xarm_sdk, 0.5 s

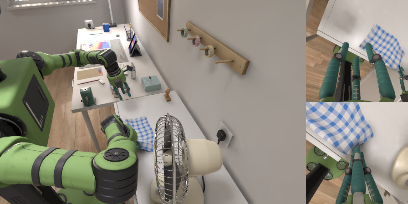R 428 -43 61, 36 19 -91, 91 -28 30, 4. L 428 235 146, 21 1 -98, 86 -47 18, 42. Camera 373 -543 739, 20 74 -65, 96 -28 -2
right.set_servo_cartesian([428.0, -43.2, 61.3, 161.9, -16.1, 78.0])
right.set_gripper_position(33)
left.set_servo_cartesian([427.8, 235.3, 146.2, 169.4, -6.1, 62.7])
left.set_gripper_position(354)

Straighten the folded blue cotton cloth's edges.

right.set_servo_cartesian([410.9, -46.7, 35.1, 162.1, -5.2, 75.0])
right.set_gripper_position(23)
left.set_servo_cartesian([427.8, 235.4, 146.2, 169.4, -6.1, 62.7])
